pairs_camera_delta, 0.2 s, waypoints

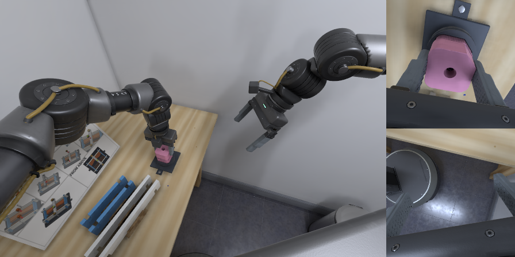R 159 12 560, -50 62 61, -14 -75 65, 110. L -119 88 740, 0 66 75, 95 24 -21, 56. Base. Head -14 49. Camera 684, 0 -66 -75

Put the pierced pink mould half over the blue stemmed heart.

R: position x=+0 y=+0 z=+0 | L: position x=+1 y=+1 z=-1 rotation rx=-0.1 ry=+0.1 rz=+0.0 grip=-10 | base forward=+0 left=+0 turn_left=+0.0 | head pan=+0.1 tilt=+0.0
